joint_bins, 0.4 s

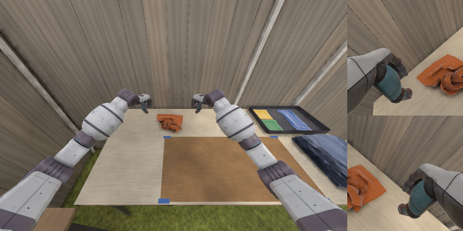R joints 45 28 -31 94 29 -65 18, 813 -167 999, 20 5 -98, 95 24 21, 40, tips 21 28 153, 30 88 155, 6 88 154. L joints 49 35 -37 94 34 -61 22, 812 195 999, 20 -5 -98, -95 23 -21, 40, tips 21 -28 153, 30 -88 154, 6 -89 154. Torso joints 562. Base. Head 0 42. Camera 120 1 1549, 74 0 -67, 0 -100 0

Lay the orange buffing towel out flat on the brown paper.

128 128 128 128 128 128 128 86 128 128 128 128 128 128 128 128 128 128 128 128 128 128 128 128 87 128 128 128 128 128 128 128 128 128 128 129 142 128 128 128
